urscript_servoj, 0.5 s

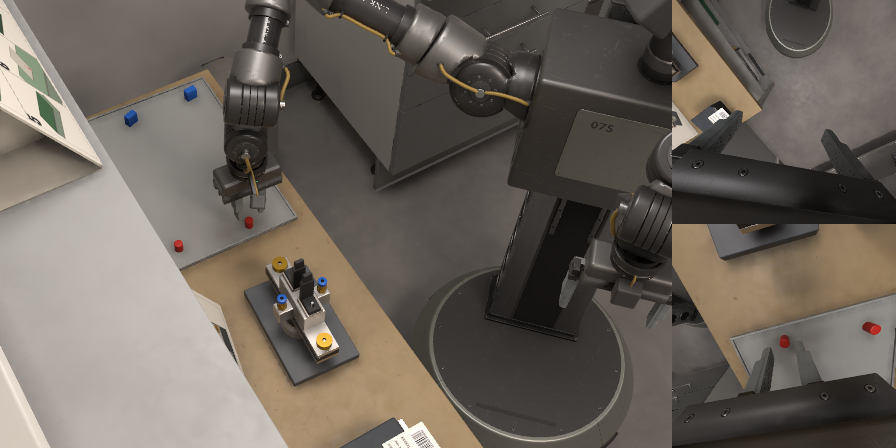R joints 24 113 -48 119 -60 8 -115, 248 -612 59, 0 0 -100, 68 -73 0, 30. L joints 150 -7 -124 89 -46 60 -168, 457 -20 342, 0 0 -100, 0 100 0, 110. Torso joints 704. Base. Camera 1225 -267 1502, -56 -11 -82, -25 97 5
servoj([0.4192, 1.9723, -0.8462, 2.0812, -1.0527, 0.1376, -2.0158]) # right
rq_move(186) # right
servoj([2.6162, -0.1224, -2.1681, 1.5449, -0.7975, 1.0514, -2.9371]) # left
rq_move(0) # left
set_torso([0.704])
set_base([0.000, 0.000, 0.0000])

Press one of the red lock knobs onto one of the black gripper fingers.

servoj([0.4097, 1.9339, -0.8941, 2.0614, -1.0153, 0.0907, -2.0292]) # right
servoj([2.6157, -0.1241, -2.1688, 1.5430, -0.7975, 1.0523, -2.9376]) # left
set_base([0.000, 0.000, 0.0004])
